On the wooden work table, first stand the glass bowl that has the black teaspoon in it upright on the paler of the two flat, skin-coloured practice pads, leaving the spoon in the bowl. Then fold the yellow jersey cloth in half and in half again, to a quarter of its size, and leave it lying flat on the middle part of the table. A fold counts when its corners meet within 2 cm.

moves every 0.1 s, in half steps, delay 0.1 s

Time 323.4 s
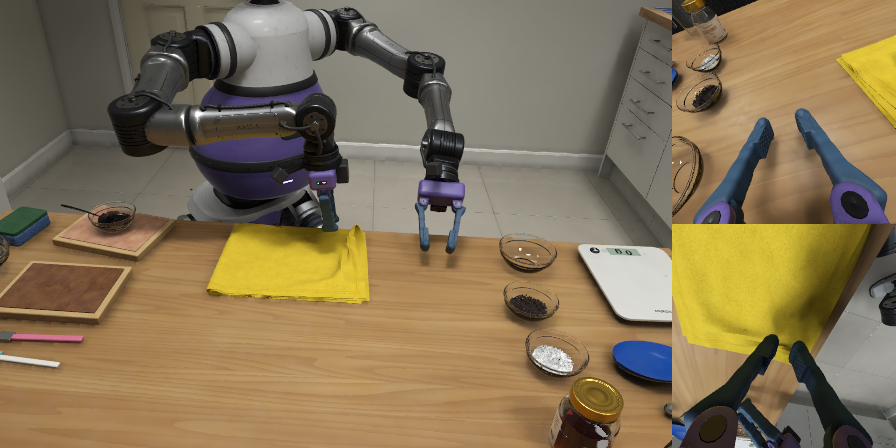C532 R501640475511599499506500600016e415592480 L552641459489557419401501513029e557596583

R497540512
R506536502502500502500
R512528499
R516514499
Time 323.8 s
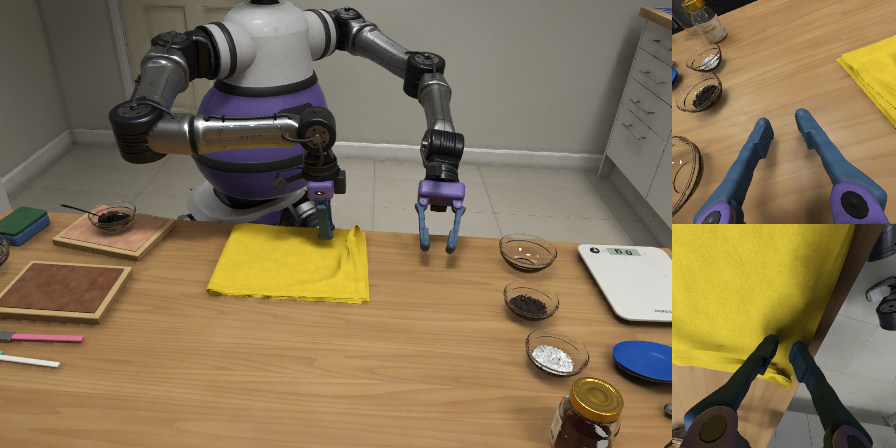C532 R501648478508600500506500600016e417596481 L552641459490557419401501513029e557596583

R520504500
R524500500
R522500500
R522500500
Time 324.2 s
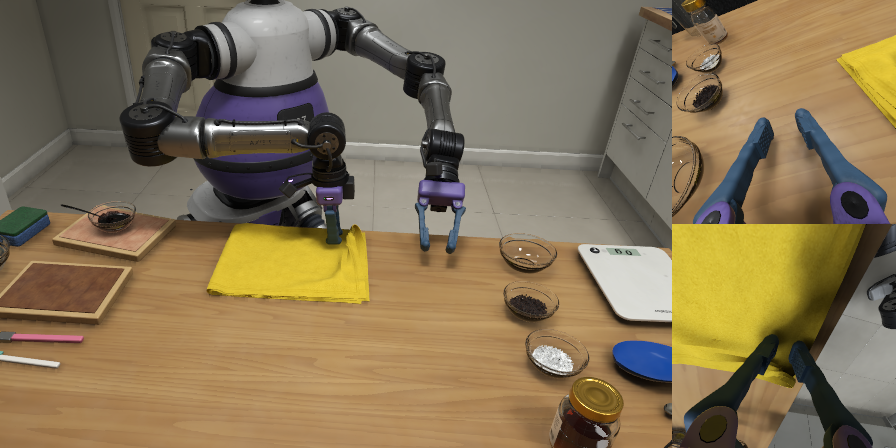C532 R505649478508600500506499600016e420596481 L552641459490557419401501513029e557596583

R522500498
R522500500
R522500500
R522500500
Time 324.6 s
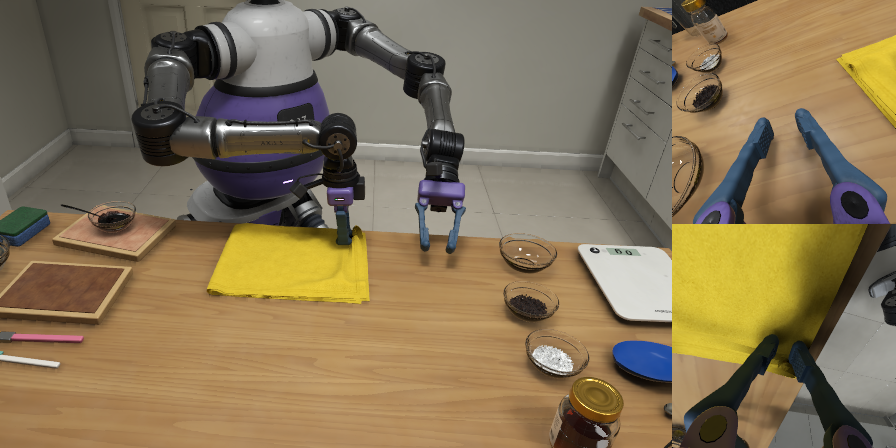C532 R510649478508600500506499600016e425596482 L552641459490557419401501513029e557596583

R522500498
R522500498e522492504
R522500500
R522500500
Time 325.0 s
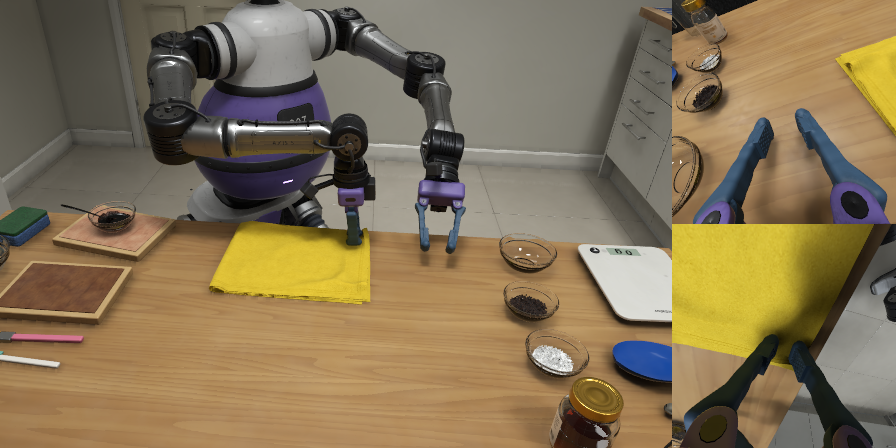C532 R515649477508600500506499600016e430596483 L552641459490557419401501513029e557596583

R522498498
R520488498
R514478497
R507468492
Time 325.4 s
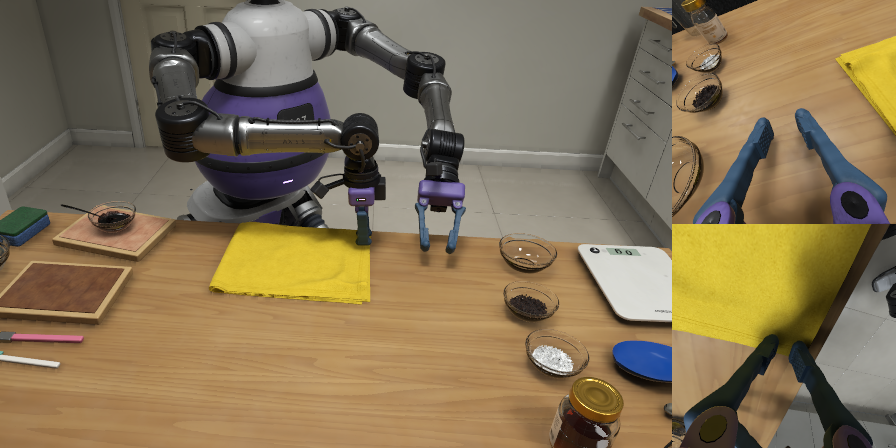C532 R520647477508600500506499600016e436594484 L552641459490557419401501513029e557596583

R501458486
R496450480
R492448475
R492456479
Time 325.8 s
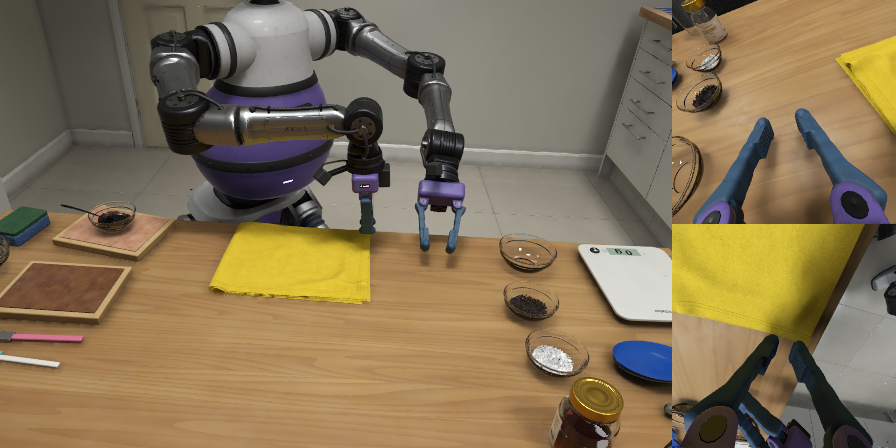C532 R520639474508600500506500600016e436591484 L552641459490557419401501513029e557596583

R493470485
R497484492
hold
hold
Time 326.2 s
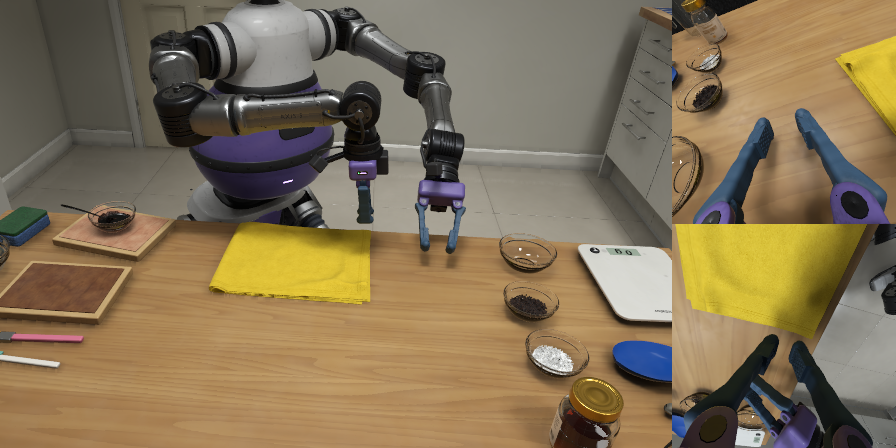C532 R519632471508600500506499600016e436588484 L552641459490557419401501513029e557596583

hold
R499504482500500498520
R497508460500498496500
R495512435500498494500
R494514421498498494500
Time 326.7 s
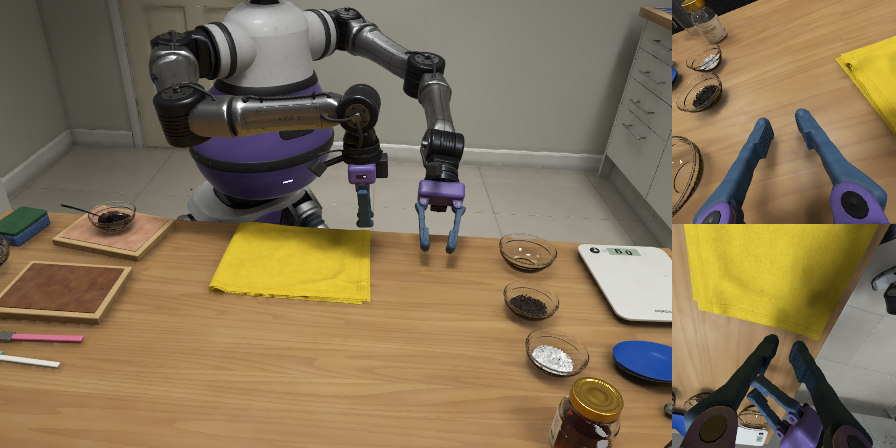C532 R518633465510599501505499600030e435588484 L552641459490557419401501513029e557596583

R493514413498498494500
R495516415499496492500
R496524429
R496532450498498496500
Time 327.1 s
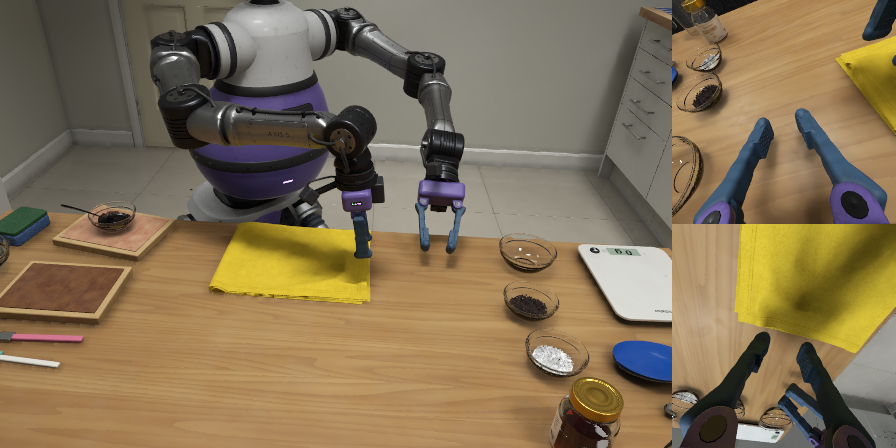C532 R517636448515599501503499600036e438589484 L552641459490557419401501513029e557596583

R498536472
R499534488498500498500e502508500
R500532498
R500528500
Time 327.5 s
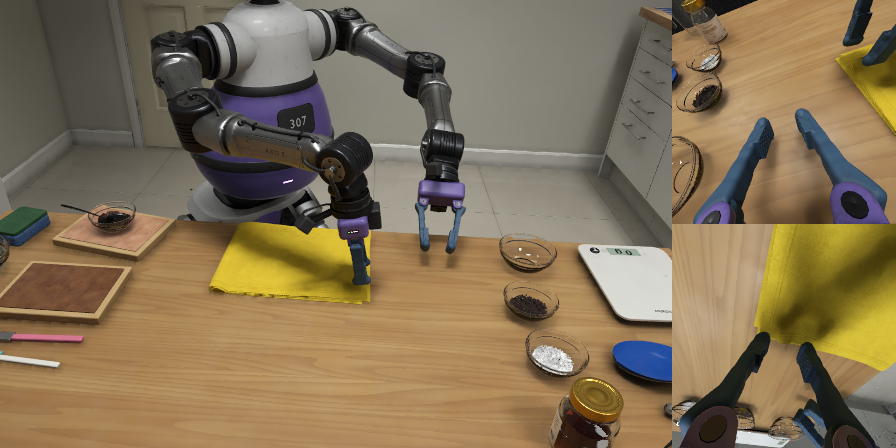C532 R517644441517599500502499600036e441592486 L552641459490557419401501513029e557596583

R502524500
R500518500
hold
R500502500
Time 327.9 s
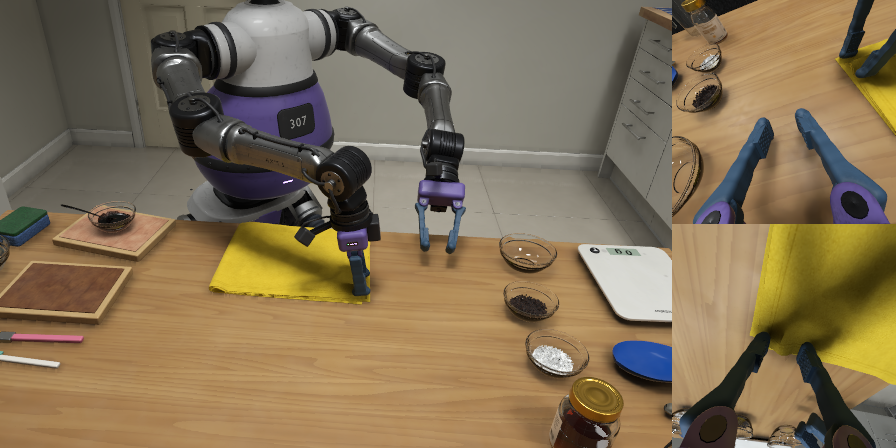C532 R517649441517599500502499600036e441594486 L552641459490557419401501513029e557596583

hold
hold
R500500500500500500490
R500500500500500500490
R500502500500500500490
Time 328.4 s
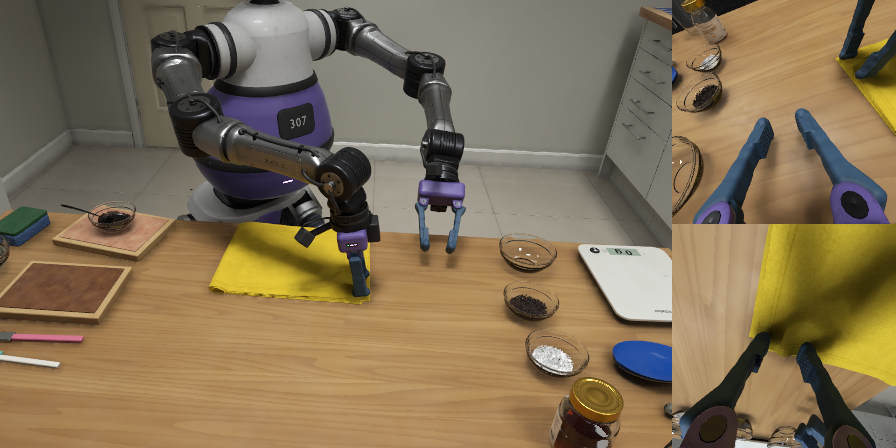C532 R517649441517599500502500600034e441594486 L552641459490557419401501513029e557596583

R500502500500500500490
R500500500500500500490
R500500500500500500490
R500500500500500500492
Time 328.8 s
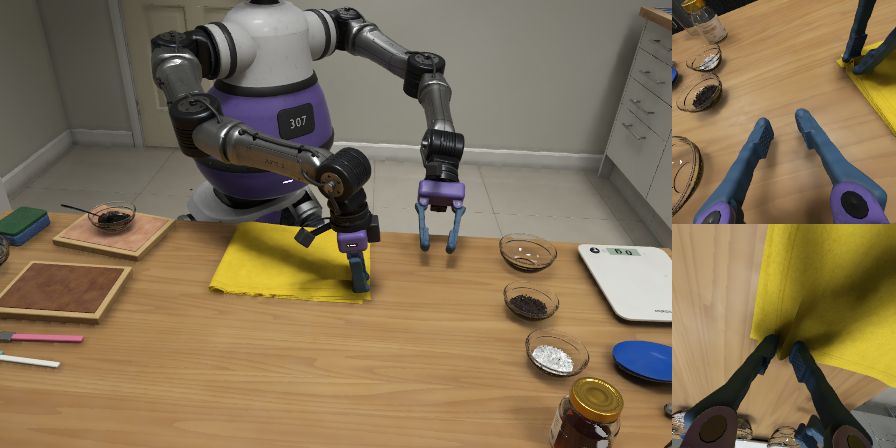C532 R517649441517599500502499600016e441594486 L552641459490557419401501513029e557596583

R500500500500500500492
R500500500500500500493
hold
R500500498500500500495
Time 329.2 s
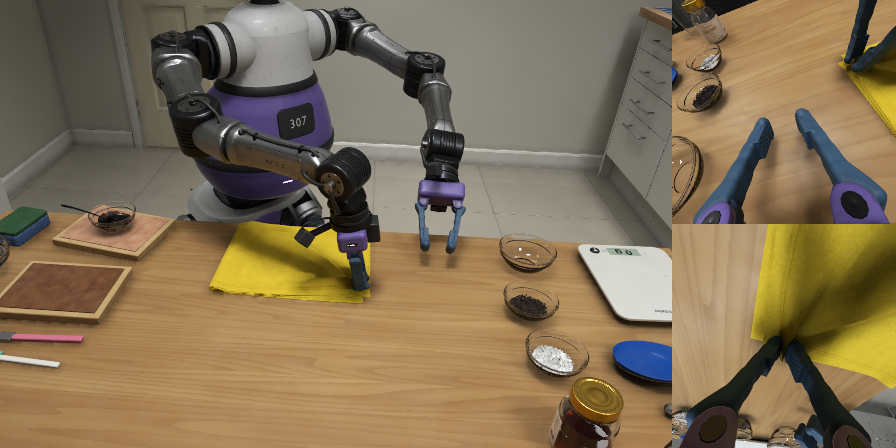C532 R517649441517599500502499600005e441594486 L552641459490557419401501513029e557596583

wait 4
R500502500
hold
hold
R500496502
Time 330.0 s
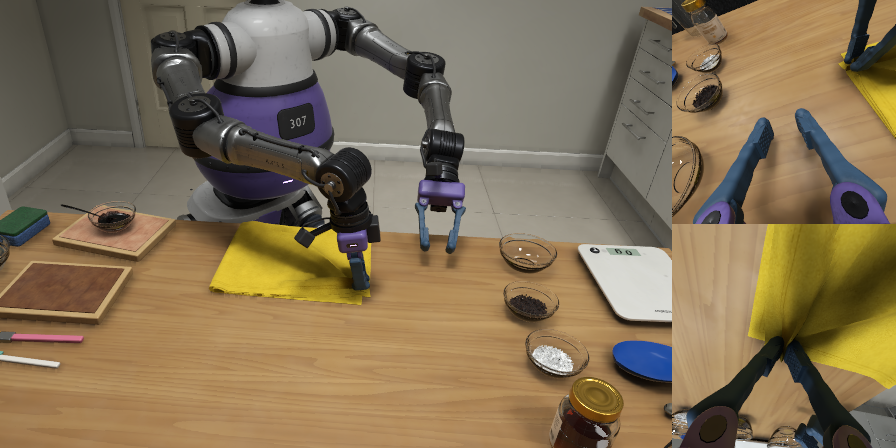C532 R517649441517599500502499600003e441594486 L552641459490557419401501513029e557596583

R500490502
R500484504
R502480506
R502480506
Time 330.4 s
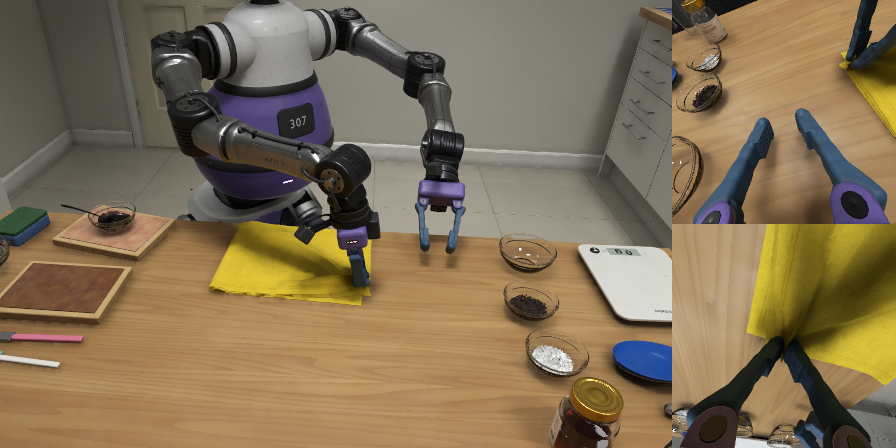C532 R517647442517599500503500600003e440593485 L552641459490557419401501513029e557596583

R502480506
R500478504
R500478504
R500484504
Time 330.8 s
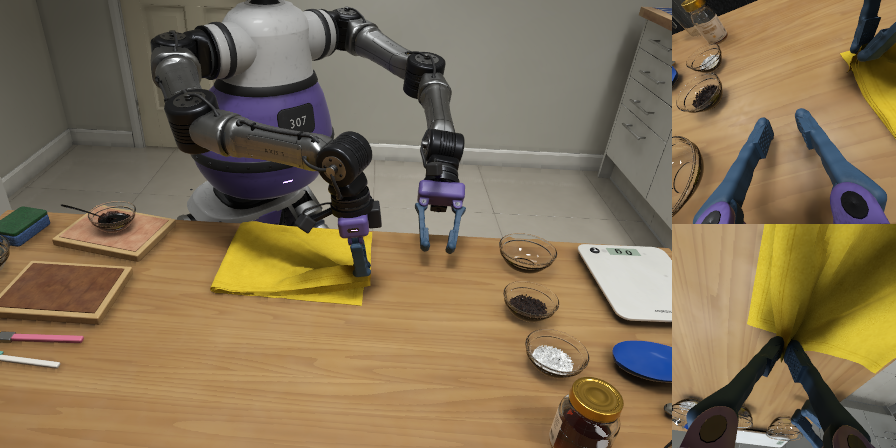C532 R517642443517599500502500600003e439591485 L552641459490557419401501513029e557596583

R500488504
hold
hold
hold
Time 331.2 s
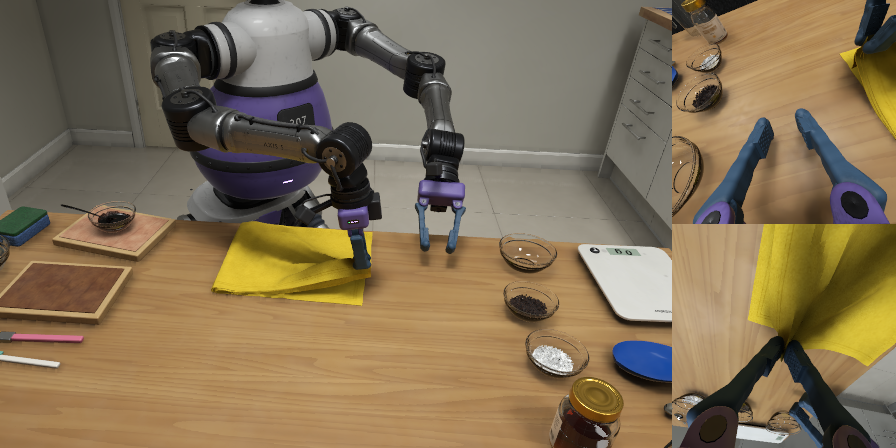C532 R517640444517599500502500600003e439590485 L552641459490557419401501513029e557596583

hold
hold
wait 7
R500504498
R500508496500500498500
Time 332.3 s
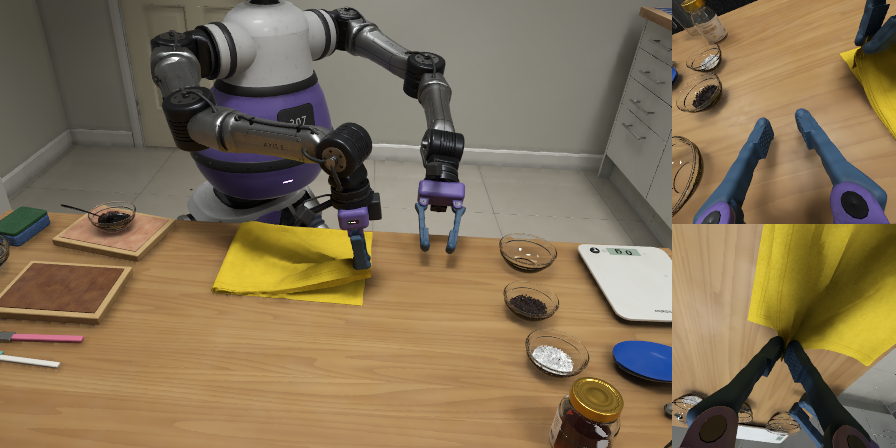C532 R517640444517599500502499600003e439590485 L552641459490557419401501513029e557596583

R501514492500500496500
R499516492498500494500
R500516500
R499514508500500498500
